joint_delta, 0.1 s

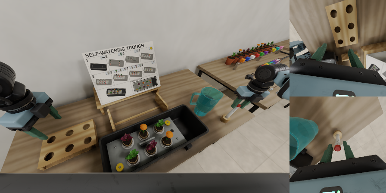R joints 105 66 -98 78 92 -81 15, 497 -507 965, 0 0 -100, -4 -100 0, 34. L joints 115 79 -91 133 -83 95 -36, 325 342 1062, 0 0 -100, 100 -2 0, 69. Torso joints 485. Base. Head 0 46. Camera 136 0 1409, 70 0 -72, 0 -100 0

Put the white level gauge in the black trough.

R493499500499498508500500 B500500500
